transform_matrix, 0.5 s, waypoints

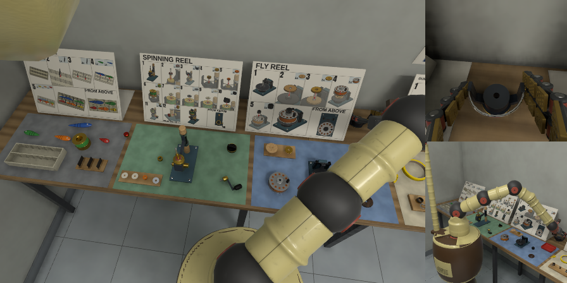R 567 -673 57, 75 -13 -64, -17 -99 1, 83. Base. Camera -11 55 932, 54 -7 -84, -17 -99 -2
matrix: 0.635 -0.165 0.755 0.567 -0.100 -0.986 -0.132 -0.673 0.766 0.009 -0.643 0.057; gripper: 0.083
base: 0.000 0.000 0.000

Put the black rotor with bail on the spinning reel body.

matrix: 0.634 -0.165 0.756 0.460 -0.098 -0.986 -0.134 -0.645 0.768 0.011 -0.641 0.161; gripper: 0.073
